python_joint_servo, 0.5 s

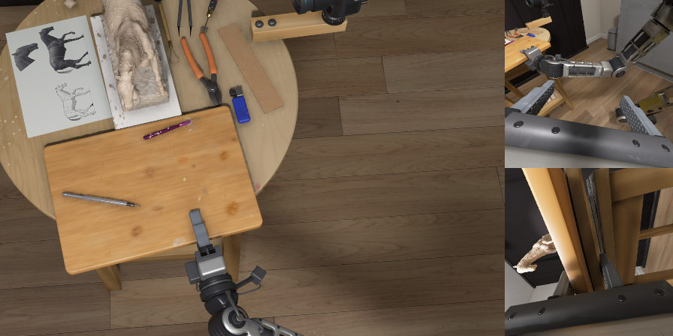R joints 33 -1 -21 83 -62 -58 -28, 656 -216 848, 85 -53 0, 0 0 -100, 37. L joints 34 45 -11 135 -77 75 -38, 328 80 939, 10 -90 -43, -95 4 -32, 110. Torso joints 235. Camera 299 119 2293, 22 -31 -92, -76 -64 4
right.servo_j([0.580, -0.015, -0.370, 1.443, -1.087, -1.018, -0.496])
right.gripper.move(0.037)
left.servo_j([0.598, 0.783, -0.196, 2.349, -1.339, 1.311, -0.657])
left.gripper.move(0.110)
torso.move(0.235)

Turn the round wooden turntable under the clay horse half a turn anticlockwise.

right.servo_j([0.380, 0.422, -0.254, 1.764, -0.463, -0.708, -0.704])
right.gripper.move(0.034)
left.servo_j([0.599, 0.782, -0.198, 2.348, -1.340, 1.312, -0.656])
